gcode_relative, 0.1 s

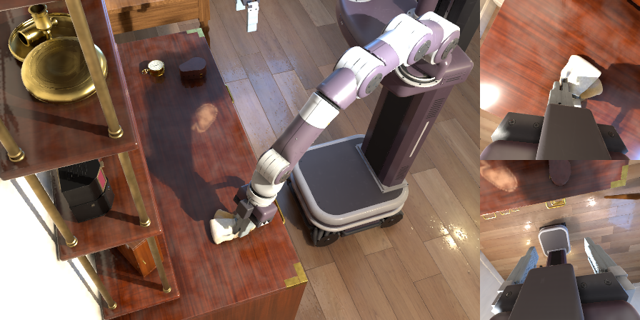R 447 -145 1065, 0 0 -100, 0 -100 0, 94. L 640 424 877, 36 11 -93, 34 -94 2, 4. Camera 821 935 1926, -19 -56 -81, -95 31 1

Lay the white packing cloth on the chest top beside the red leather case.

T1 G91 G1 X-0.4 Y0.4 Z0.2
T2 G91 G1 X-4.7 Y-10.6 Z0.2 A0.0 B0.0 C0.0 S0.8
